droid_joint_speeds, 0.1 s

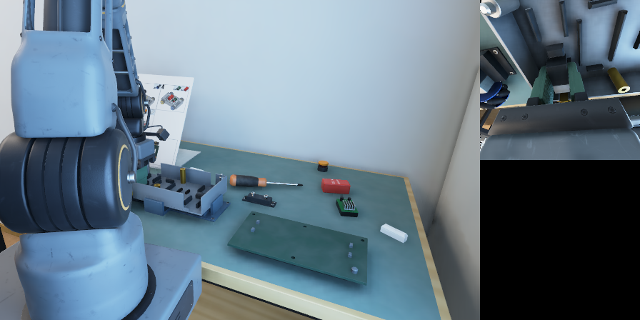R joints -25 20 126 0 34 32, 384 152 50, 0 0 -100, -12 -99 0, 26. Torso joints 511. Base. Camera -190 -256 362, 91 23 -35, 26 -97 3

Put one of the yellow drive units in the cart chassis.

[0.00, 0.05, 0.00, 0.00, -0.05, 0.00, 1.00, -0.001, 0.000, 0.000, 0.00]
